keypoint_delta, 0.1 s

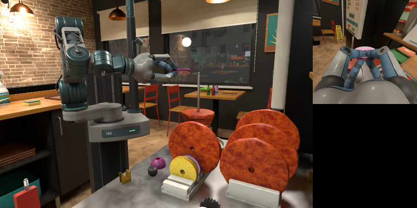R 60 26 801, 91 12 39, 27 54 -80, 9, tips 0 -14 155, 14 0 155, 0 14 156, -14 0 156. Base. Camera 382, 0 19 98, 100 3 0

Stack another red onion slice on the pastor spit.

R530493564506478486501473503t500525482i462500469m500462467r540500467 B500500500
